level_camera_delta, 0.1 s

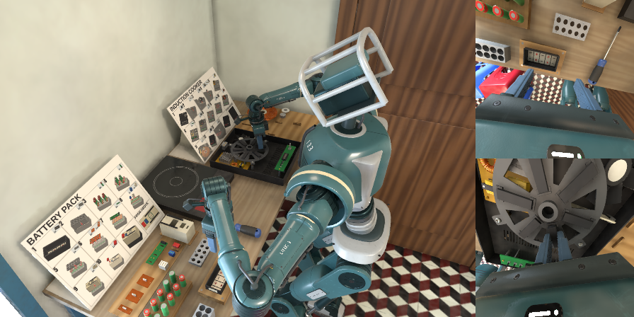R 60 992 1293, 11 99 -7, -12 8 99, 13. L -91 886 698, 0 100 1, 40 -1 92, 80. Base. Camera 1856, -3 64 77, 100 4 0

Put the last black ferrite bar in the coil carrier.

R502501500500500500488
